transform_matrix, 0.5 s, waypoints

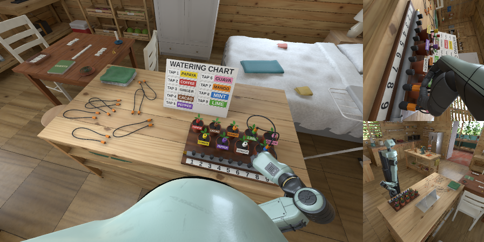R 437 -278 915, 59 -33 -74, 52 85 4, 0, tips 22 43 129, 25 64 131, 8 52 83, -13 49 74. Base. Camera 102 18 1548, 59 15 -79, 25 -97 0
matrix: -0.618 0.522 0.588 0.437 0.410 0.852 -0.326 -0.278 -0.671 0.040 -0.740 0.915; gripper: 0.000; thumb: 0.022 0.043 0.129; index: 0.025 0.064 0.131; middle: 0.008 0.052 0.083; ring: -0.013 0.049 0.074
base: 0.000 0.000 0.000

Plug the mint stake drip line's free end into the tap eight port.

matrix: -0.613 0.522 0.593 0.436 0.405 0.852 -0.332 -0.278 -0.679 0.037 -0.733 0.913; thumb: 0.023 0.050 0.125; index: 0.026 0.056 0.127; middle: 0.008 0.053 0.077; ring: -0.013 0.050 0.068
